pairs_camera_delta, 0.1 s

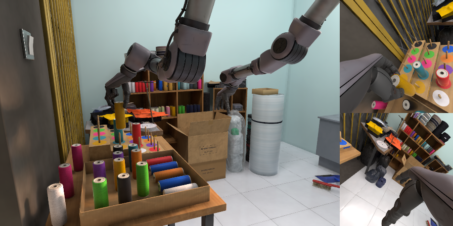R 285 -18 1207, 2 98 21, -31 -19 93, 96, tips 15 -12 123, 26 105 124, 5 106 125, -16 106 122, -40 102 103. L -208 -33 915, 3 98 20, 95 4 -32, 32, tips 15 -22 124, 22 -69 125, 5 -69 125, -12 -43 56, -28 -40 51. Base. Camera 420, -2 -98 -20

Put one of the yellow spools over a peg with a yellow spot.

R: position x=+0 y=+0 z=+0 rotation rx=-0.1 ry=+0.0 rz=+0.0 | L: position x=-12 y=+3 z=+24 rotation rx=+0.2 ry=-0.1 rz=+0.3 grip=-15 thumb thumb_x=+1 thumb_y=-16 thumb_z=-4 index index_x=-1 index_y=+9 index_z=-2 middle middle_x=+0 middle_y=+8 middle_z=-2 ring ring_x=+0 ring_y=+0 ring_z=+0 little little_x=+0 little_y=+0 little_z=+0 | base forward=+0 left=+0 turn_left=+0.0
